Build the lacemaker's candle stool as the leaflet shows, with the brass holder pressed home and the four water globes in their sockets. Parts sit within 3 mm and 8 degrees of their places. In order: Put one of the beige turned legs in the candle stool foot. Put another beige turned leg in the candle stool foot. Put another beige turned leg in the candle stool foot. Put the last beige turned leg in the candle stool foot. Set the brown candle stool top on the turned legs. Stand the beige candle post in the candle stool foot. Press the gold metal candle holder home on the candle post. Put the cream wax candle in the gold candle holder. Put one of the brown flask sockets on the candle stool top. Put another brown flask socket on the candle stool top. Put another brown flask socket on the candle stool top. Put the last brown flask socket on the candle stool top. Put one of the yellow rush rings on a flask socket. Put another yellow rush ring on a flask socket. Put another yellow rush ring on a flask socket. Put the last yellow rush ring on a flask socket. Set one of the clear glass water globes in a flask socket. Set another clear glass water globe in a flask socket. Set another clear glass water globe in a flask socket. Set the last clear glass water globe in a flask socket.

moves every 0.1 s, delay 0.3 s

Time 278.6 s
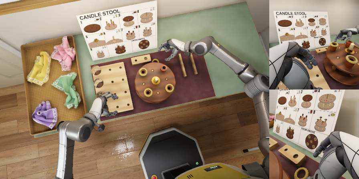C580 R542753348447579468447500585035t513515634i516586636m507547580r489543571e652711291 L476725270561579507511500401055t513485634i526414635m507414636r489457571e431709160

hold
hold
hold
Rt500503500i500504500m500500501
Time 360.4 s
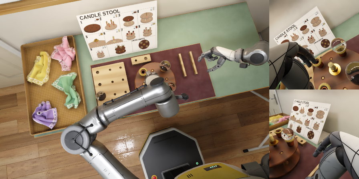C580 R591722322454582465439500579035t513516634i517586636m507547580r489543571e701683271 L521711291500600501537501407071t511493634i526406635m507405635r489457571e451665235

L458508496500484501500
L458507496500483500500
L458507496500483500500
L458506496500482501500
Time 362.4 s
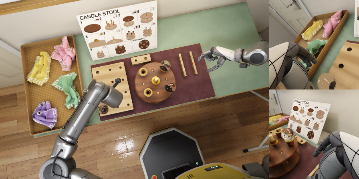C580 R591722322454582465439500579035t513516634i517586636m507547580r489543571e701682271 L452737286500600500596500471071t511493634i526406635m507405635r489457571e431675204

L500517499
L501514499
L501512499
L500510499
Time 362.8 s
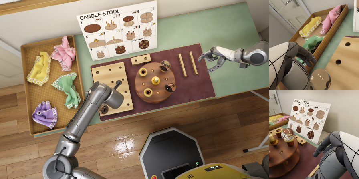C580 R591722322454582465439500579035t513516634i517586636m507547580r489543571e701682271 L451747286499600500596501471071t511493634i526406635m507405635r489457571e432679205

L500507499
L500504499
L500502499
L500501499
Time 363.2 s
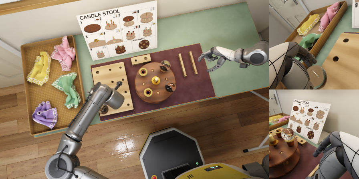C580 R591722322454582465439500579035t513516634i517586636m507547580r489543571e701682271 L452753286499600500596501471071t511493634i526406635m507405635r489457571e432682205

hold
hold
hold
Lt501496500i500504500m500504500
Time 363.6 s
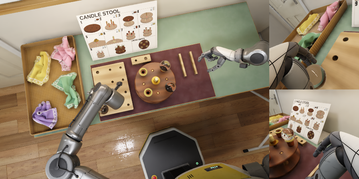C580 R591722322454582465439500579035t513516634i517586636m507547580r489543571e701682271 L452754286499600500596501471071t511493634i526406635m507405635r489457571e432683205

Lt501495500i500505500m500505500
Lt501495500i500505500m500505500
Lt501495500i500505500m500505500
Lt501496500i500505500m500505500
Lt501496500i500505500m500505500
Lt501496500i500505500m500505500
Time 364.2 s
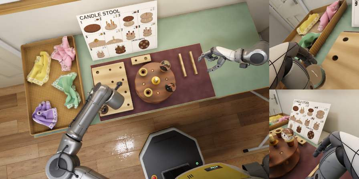C580 R591722322454582465439500579035t513516634i517586636m507547580r489543571e701682271 L452754286499600500596501471062t512488634i526411635m507410635r489457571e432683205

Lt500501500i500505500m500500499
Lt500497500i500501500m500501499
Lt501490499i499502499m500504499r500500498
Lt501484498i499505499m500507499r500500497
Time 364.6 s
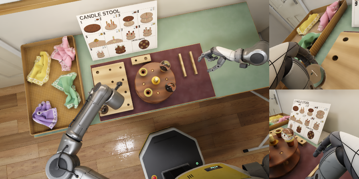C580 R591722322454582465439500579035t513516634i517586636m507547580r489543571e701682271 L452754286499600500596501471053t513485634i526416635m507415636r489457571e432683205

Lt501485498i499506499r500500497
Lt501485498i499508499m500508498r500500497
Lt501485498r500500497
Lt501485498r500500497
